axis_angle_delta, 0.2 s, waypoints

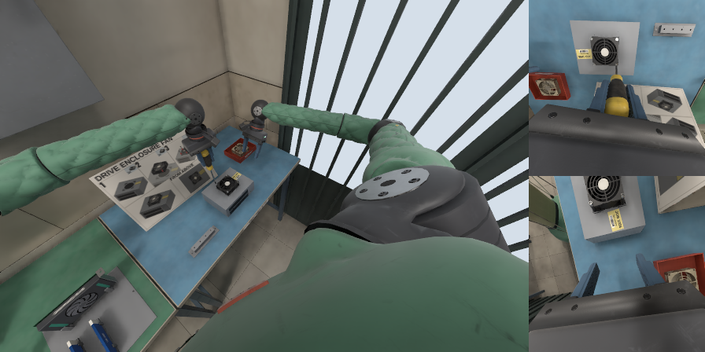R 680 -401 164, -11 41 -91, 96 28 1, 66. L 656 -181 263, -1 -1 -100, -8 100 -1, 29. Base. Head -38 50. Camera 126 -54 769, 50 -39 -77, -62 -79 0

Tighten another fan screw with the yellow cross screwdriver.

right position: 0.0 0.0 0.0
left position: -0.2 -0.2 0.0; rotation: 0.02 -0.01 1.00 26.0; gripper: 0.0
base: 0.0 0.0 0.0
